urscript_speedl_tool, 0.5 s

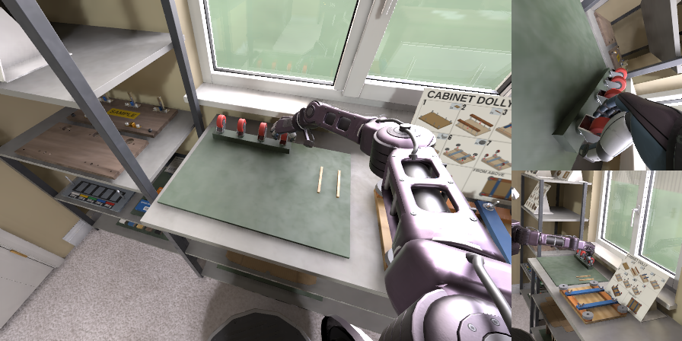R 104 502 595, 12 91 40, -96 0 29, 46, tips 13 10 105, 18 69 106, 3 69 105, -11 69 102, -23 70 92. Base. Head -15 49. Camera 559, 0 75 66, 100 0 0

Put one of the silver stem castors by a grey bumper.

speedl(in_tool([0.000, -0.001, 0.000, 0.01, 0.00, 0.02]), a=5)
rq_move(161)
set_thumb([0.000, 0.009, 0.000])
set_index([0.000, -0.015, 0.000])
set_middle([0.000, -0.013, 0.000])
set_ring([0.000, -0.014, 0.000])
set_little([0.000, -0.010, 0.000])
set_base([0.000, 0.000, 0.000])
set_head([0.00, 0.00])
